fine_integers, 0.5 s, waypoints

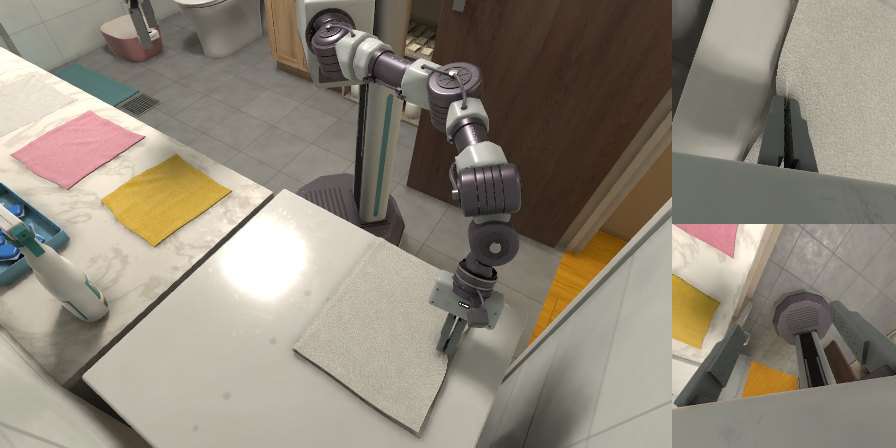R 517 47 1077, 0 0 -100, 0 -100 0, 104. L 8 888 859, 32 42 -85, 79 -61 0, 4. Camera 245 1117 1540, -12 -62 -77, -98 18 0
51728,4748,107716,31388,-1,-31,10399,816,88754,85859,-25233,-12355,-7181,396

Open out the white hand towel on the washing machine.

51722,4745,107719,31399,-1,-13,10400,3497,85588,87154,-22790,-8425,-3552,533
